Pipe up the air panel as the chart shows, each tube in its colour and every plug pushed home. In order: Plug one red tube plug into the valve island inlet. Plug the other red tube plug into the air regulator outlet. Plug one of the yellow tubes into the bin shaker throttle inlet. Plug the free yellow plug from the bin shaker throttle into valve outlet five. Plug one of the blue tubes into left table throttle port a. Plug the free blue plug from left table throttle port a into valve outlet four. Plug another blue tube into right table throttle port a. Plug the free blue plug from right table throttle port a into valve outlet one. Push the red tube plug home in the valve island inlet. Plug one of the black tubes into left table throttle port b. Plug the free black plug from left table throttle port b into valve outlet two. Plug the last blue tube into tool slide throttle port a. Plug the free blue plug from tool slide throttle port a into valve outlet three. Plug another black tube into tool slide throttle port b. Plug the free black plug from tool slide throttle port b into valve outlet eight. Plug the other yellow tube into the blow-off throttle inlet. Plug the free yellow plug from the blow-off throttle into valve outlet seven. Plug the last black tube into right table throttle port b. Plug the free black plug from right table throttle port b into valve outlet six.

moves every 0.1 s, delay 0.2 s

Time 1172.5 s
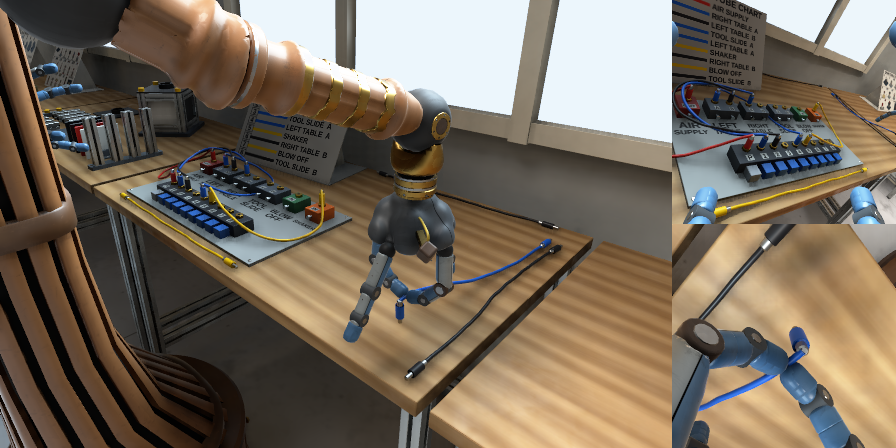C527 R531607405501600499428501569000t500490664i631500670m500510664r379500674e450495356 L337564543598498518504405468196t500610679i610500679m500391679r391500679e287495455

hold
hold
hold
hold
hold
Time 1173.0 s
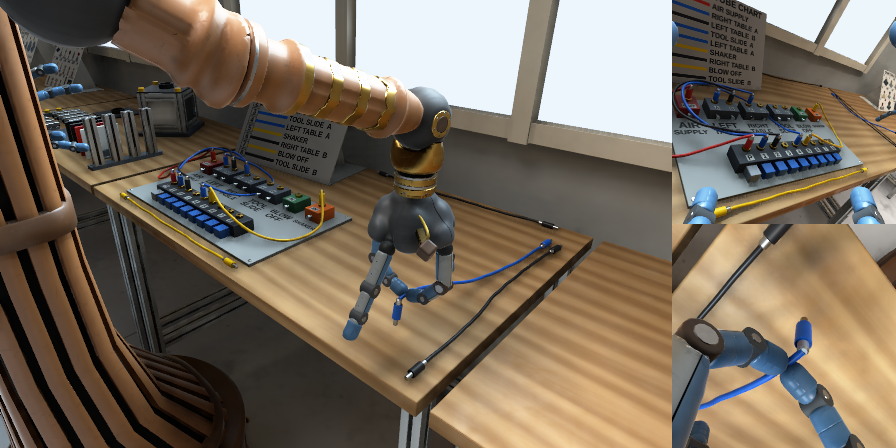C527 R531607405500600499428501569000t500490664i631500670m500510664r379500674e450495356 L337564543598498518504405468196t500610679i610500679m500391679r391500679e287495455

hold
hold
hold
hold
hold
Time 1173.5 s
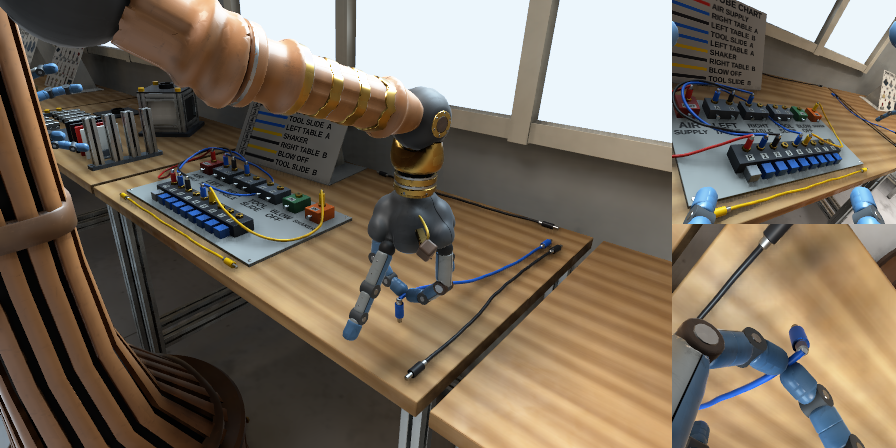C527 R531607405500600499428501569000t500490664i631500670m500510664r379500674e450495356 L337564543598498518504405468196t500610679i610500679m500391679r391500679e287495455

hold
hold
hold
hold
hold
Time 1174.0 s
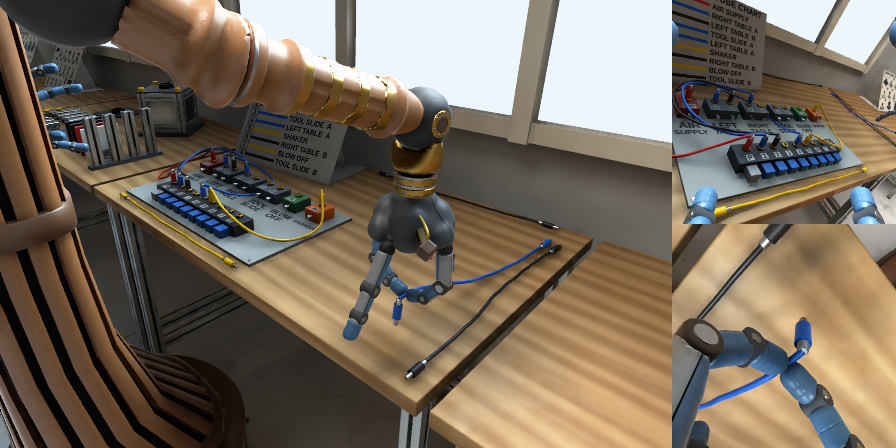C527 R531607405500600499428501569000t500490664i631500670m500510664r379500674e450495356 L337564543598498518504405468196t500610679i610500679m500391679r391500679e287495455

hold
hold
hold
hold
hold
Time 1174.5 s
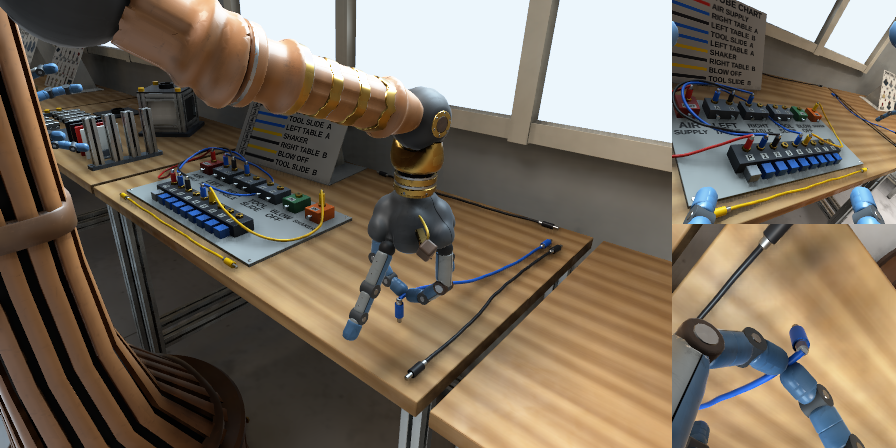C527 R531607405500600499428501569000t500490664i631500670m500510664r379500674e450495356 L337564543598498518504405468196t500610679i610500679m500391679r391500679e287495455

hold
hold
hold
hold
hold
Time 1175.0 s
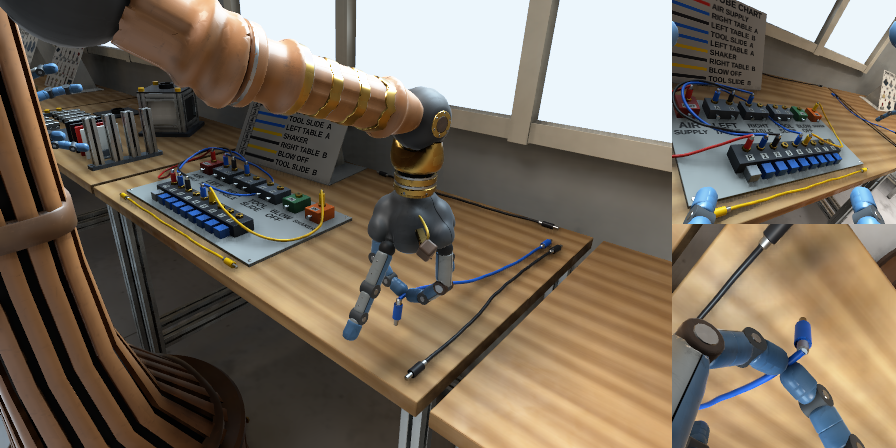C527 R531607405500600499428501569000t500490664i631500670m500510664r379500674e450495356 L337564543598498518504405468196t500610679i610500679m500391679r391500679e287495455

hold
hold
hold
hold
hold
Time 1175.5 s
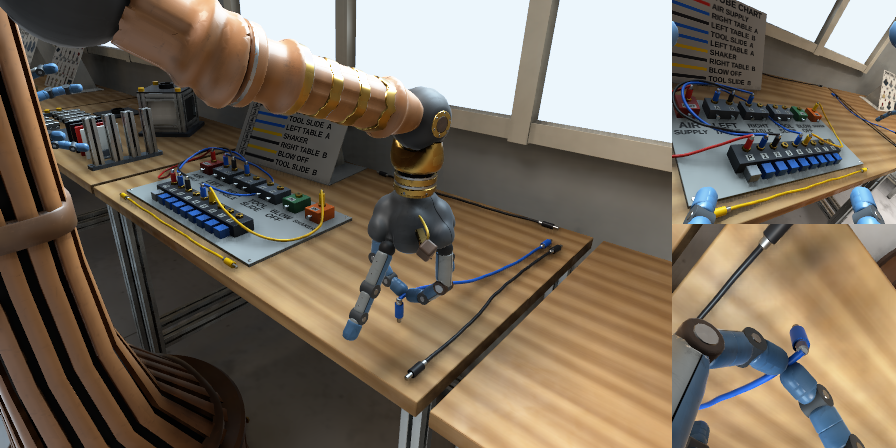C527 R531607405500600499428501569000t500490664i631500670m500510664r379500674e450495356 L337564543598498518504405468196t500610679i610500679m500391679r391500679e287495455

hold
hold
hold
hold
hold
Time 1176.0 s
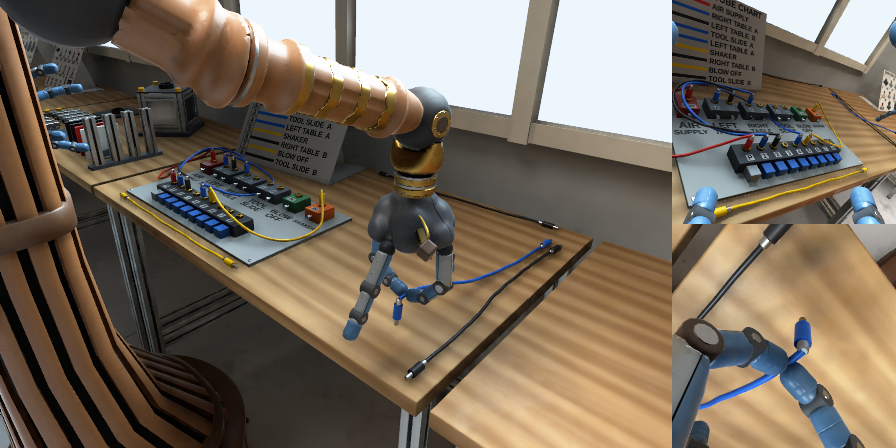C527 R531607405500600499428501569000t500490664i631500670m500510664r379500674e450495356 L337564543598498518504405468196t500610679i610500679m500391679r391500679e287495455

hold
hold
hold
hold
hold
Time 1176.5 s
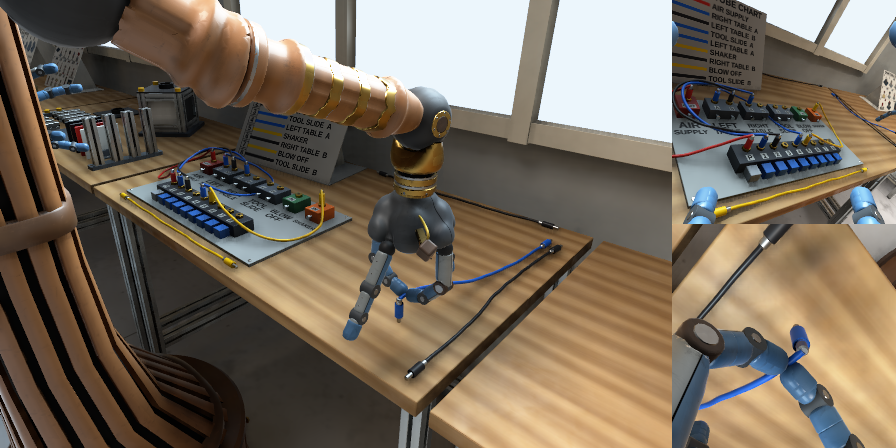C527 R531607405500600499428501569000t500490664i631500670m500510664r379500674e450495356 L337564543598498518504405468196t500610679i610500679m500391679r391500679e287495455

hold
hold
hold
hold
hold
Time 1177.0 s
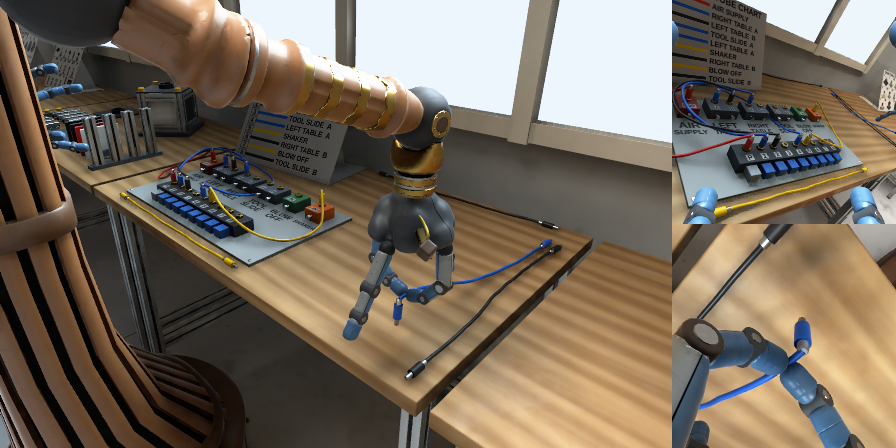C527 R531607405500600499428501569000t500490664i631500670m500510664r379500674e450495356 L337564543598498518504405468196t500610679i610500679m500391679r391500679e287495455

hold
hold
hold
hold
hold
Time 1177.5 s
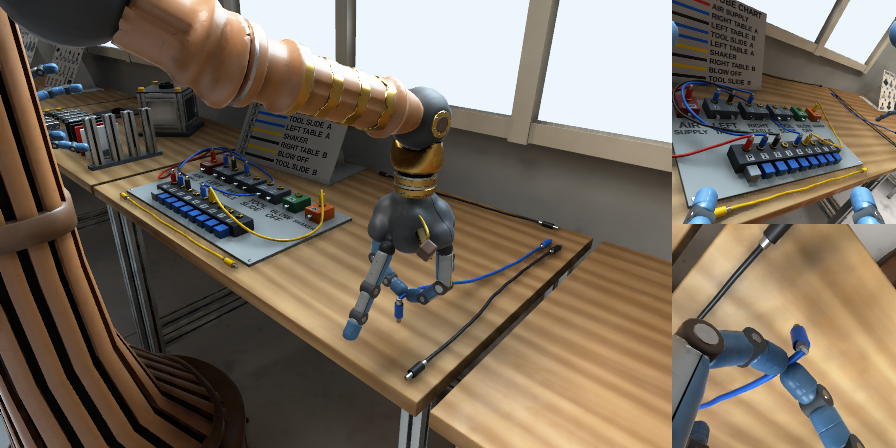C527 R531607405500600499428501569000t500490664i631500670m500510664r379500674e450495356 L337564543598498518504405468196t500610679i610500679m500391679r391500679e287495455

hold
hold
hold
hold
hold
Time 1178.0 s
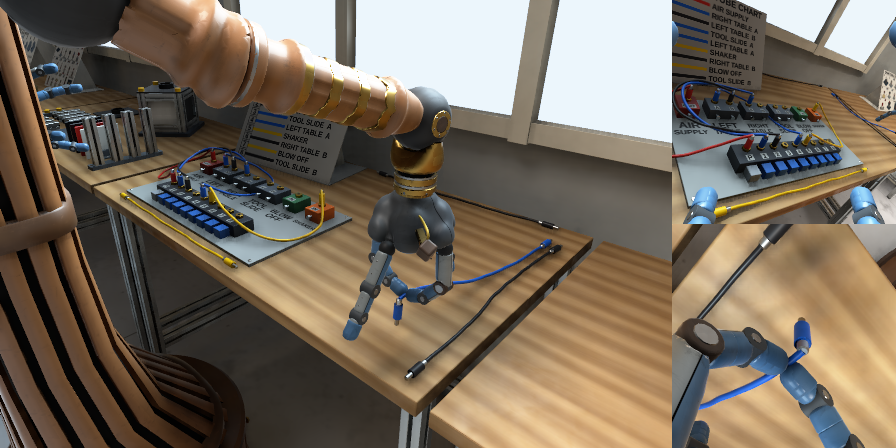C527 R531607405500600499428501569000t500490664i631500670m500510664r379500674e450495356 L337564543598498518504405468196t500610679i610500679m500391679r391500679e287495455

hold
hold
hold
hold
hold
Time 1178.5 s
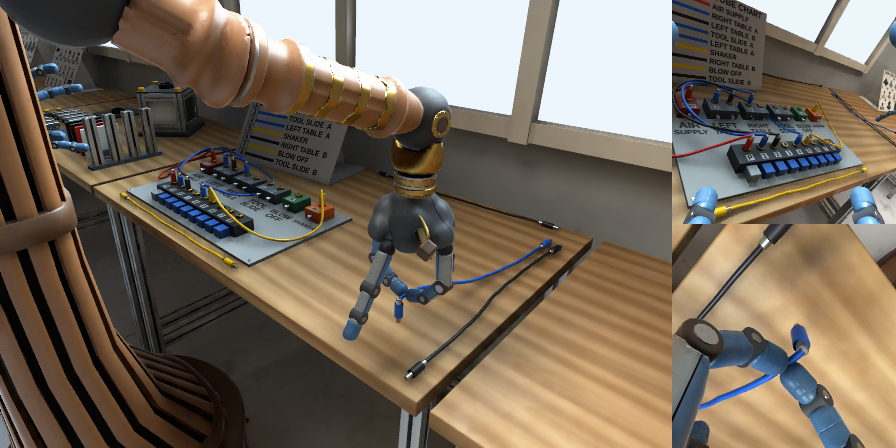C527 R531607405500600499428501569000t500490664i631500670m500510664r379500674e450495356 L337564543598498518504405468196t500610679i610500679m500391679r391500679e287495455

hold
hold
hold
hold
hold
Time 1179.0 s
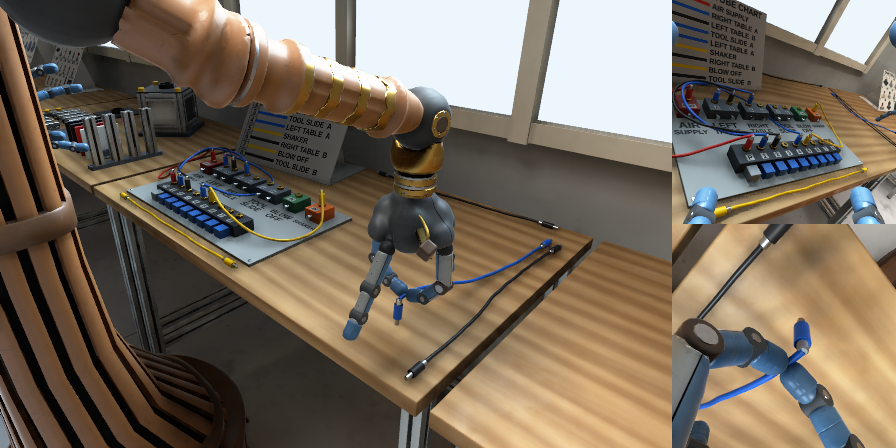C527 R531607405500600499428501569000t500490664i631500670m500510664r379500674e450495356 L337564543598498518504405468196t500610679i610500679m500391679r391500679e287495455

hold
hold
hold
hold
hold
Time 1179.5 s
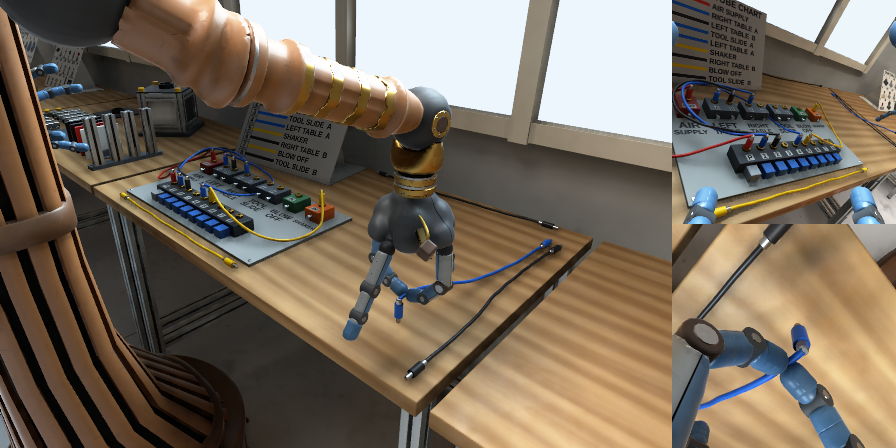C527 R531607405500600499428501569000t500490664i631500670m500510664r379500674e450495356 L337564543598498518504405468196t500610679i610500679m500391679r391500679e287495455

hold
hold
hold
hold
hold
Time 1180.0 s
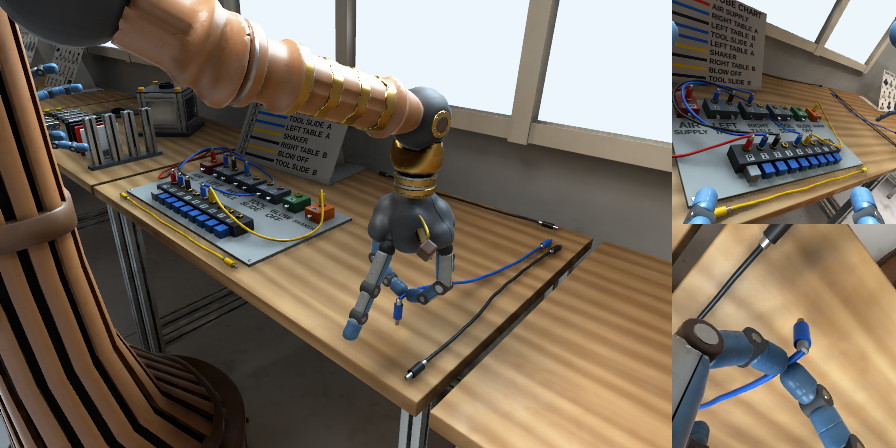C527 R531607405500600499428501569000t500490664i631500670m500510664r379500674e450495356 L337564543598498518504405468196t500610679i610500679m500391679r391500679e287495455

hold
hold
hold
hold
hold
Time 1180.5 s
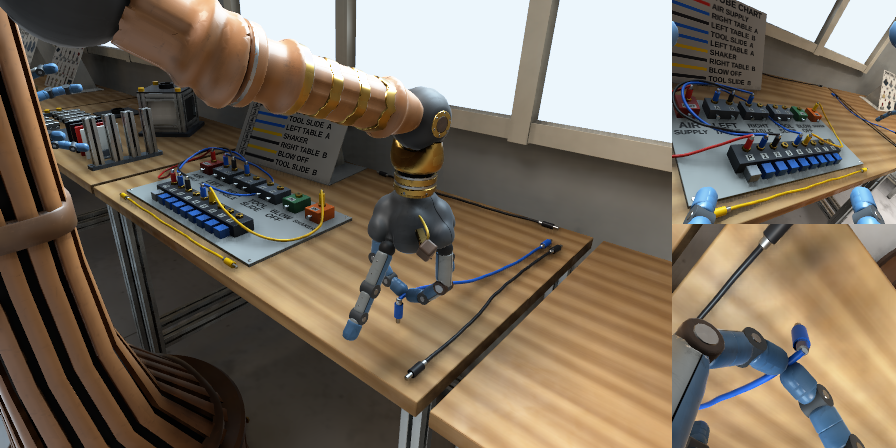C527 R531607405500600499428501569000t500490664i631500670m500510664r379500674e450495356 L337564543598498518504405468196t500610679i610500679m500391679r391500679e287495455

hold
hold
hold
hold
hold
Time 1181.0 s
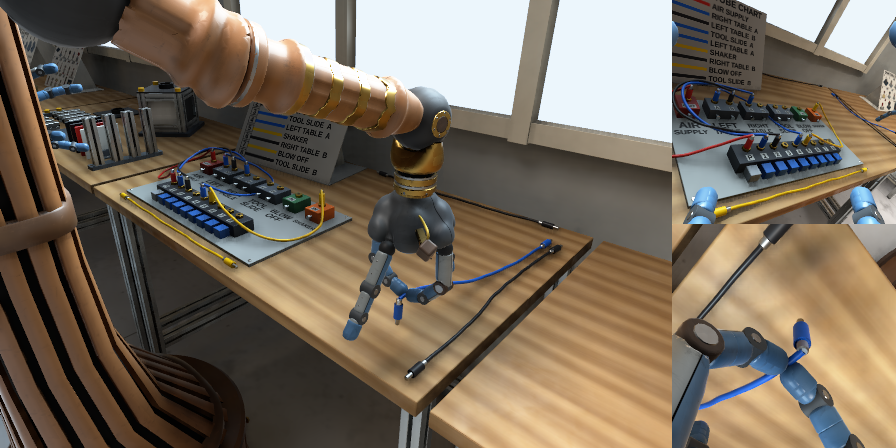C527 R531607405500600499428501569000t500490664i631500670m500510664r379500674e450495356 L337564543598498518504405468196t500610679i610500679m500391679r391500679e287495455

hold
hold
hold
hold
R496495507500502500500
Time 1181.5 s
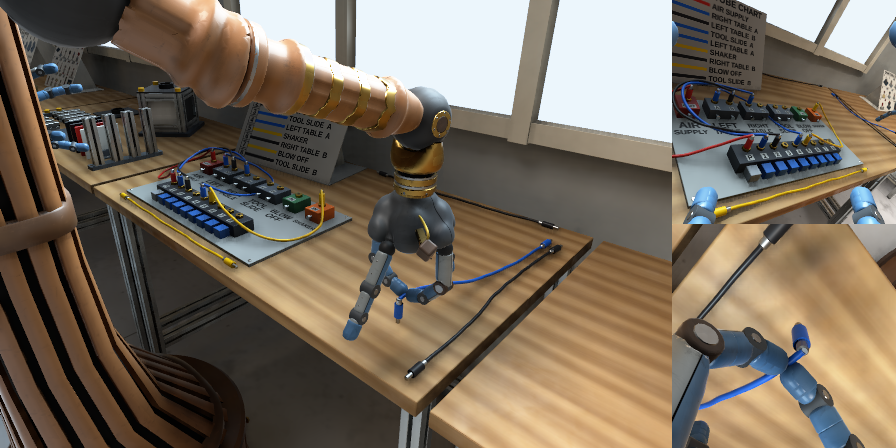C527 R531607405500600499428501569000t500490664i631500670m500510664r379500674e450495356 L337564543598498518504405468196t500610679i610500679m500391679r391500679e287495455

R492490514500504500500
R489486520500506500500
R487484524500508500500
R486483527500509500500e491510506
R486483528500508500500
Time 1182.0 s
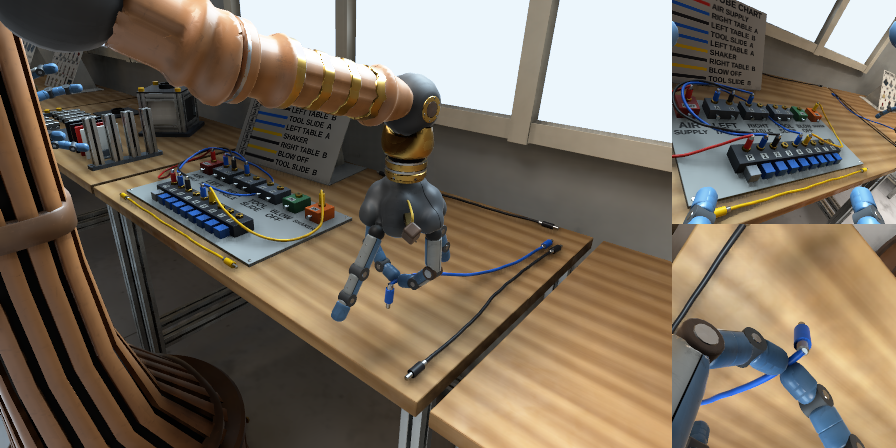C527 R528602411501600500433501574000t500490664i631500670m500510664r379500674e448496356 L337564543598498518504405468196t500610679i610500679m500391679r391500679e287495455

R487484527500508500500
R489484528500509501500
R489485530500508501500
R489485531500508500500
R489486531500508500500
